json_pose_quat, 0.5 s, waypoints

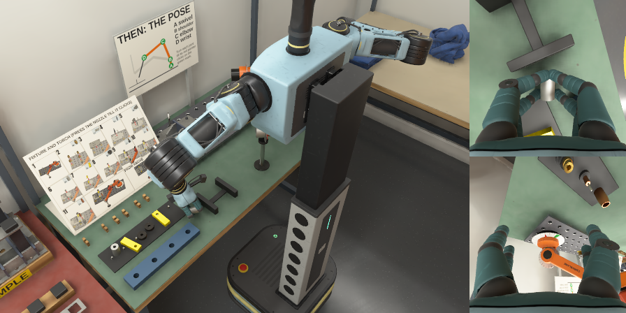R 251 -418 1041, 41 29 -87, -58 81 0, 112, tips 19 -66 131, 19 66 131, -19 66 131, -19 -66 131. L 167 343 887, -13 -29 -95, -92 39 0, 0, tips 19 7 127, 19 -3 126, -19 -17 130, -19 16 130. Base. Camera -520 880 1987, 48 -52 -70, -74 -68 -1
{"right": {"position": [0.251, -0.418, 1.041], "rotation": [0.246, -0.296, 0.919, 0.079], "gripper": 0.112, "thumb": [0.019, -0.066, 0.131], "index": [0.019, 0.066, 0.131], "middle": [-0.019, 0.066, 0.131], "ring": [-0.019, -0.066, 0.131]}, "left": {"position": [0.167, 0.343, 0.887], "rotation": [0.134, 0.545, -0.823, 0.086], "gripper": 0.000, "thumb": [0.019, 0.007, 0.127], "index": [0.019, -0.003, 0.126], "middle": [-0.019, -0.017, 0.130], "ring": [-0.019, 0.016, 0.130]}, "base": [0.000, 0.000, 0.000]}

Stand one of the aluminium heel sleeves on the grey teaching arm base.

{"left": {"position": [0.225, 0.312, 0.946], "thumb": [0.019, -0.003, 0.122], "index": [0.019, 0.013, 0.115], "middle": [-0.019, 0.013, 0.114], "ring": [-0.019, -0.015, 0.113]}}
